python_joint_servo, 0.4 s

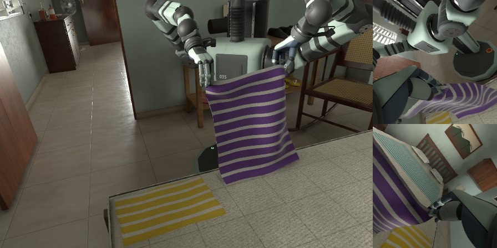R joints 146 19 62 103 30 -11 -34, 494 54 364, 17 19 -97, 68 69 25, 0, tips 13 39 104, 19 44 106, 3 45 107, -10 38 102. L joints 170 58 52 113 81 -75 -152, 300 246 365, 17 -3 -98, 49 87 6, 0, tips 12 -34 104, 18 -41 105, 3 -39 105, -11 -40 103. Torso joints 442. Camera 1214 375 636, -77 -44 -47, -47 88 -7
right.servo_j([2.548, 0.337, 1.079, 1.791, 0.521, -0.201, -0.591])
right.gripper.move(0.000)
right.move_thumb(0.013, 0.039, 0.104)
right.move_index(0.019, 0.044, 0.106)
right.move_middle(0.003, 0.045, 0.107)
right.move_ring(-0.010, 0.038, 0.102)
left.servo_j([2.963, 1.014, 0.900, 1.971, 1.417, -1.305, -2.656])
left.gripper.move(0.000)
left.move_thumb(0.012, -0.034, 0.104)
left.move_index(0.018, -0.041, 0.105)
left.move_middle(0.003, -0.039, 0.105)
left.move_ring(-0.011, -0.040, 0.103)
torso.move(0.442)

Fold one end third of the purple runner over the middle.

right.servo_j([2.697, 0.385, 1.103, 1.732, 0.622, -0.466, -0.600])
right.move_thumb(0.019, 0.078, 0.078)
right.move_index(0.015, 0.019, 0.092)
right.move_middle(0.004, 0.030, 0.097)
left.servo_j([2.932, 1.104, 1.180, 1.958, 1.319, -1.410, -2.312])
left.move_thumb(0.018, -0.073, 0.079)
left.move_index(0.015, -0.018, 0.091)
left.move_middle(0.005, -0.027, 0.097)
left.move_ring(-0.011, -0.039, 0.103)
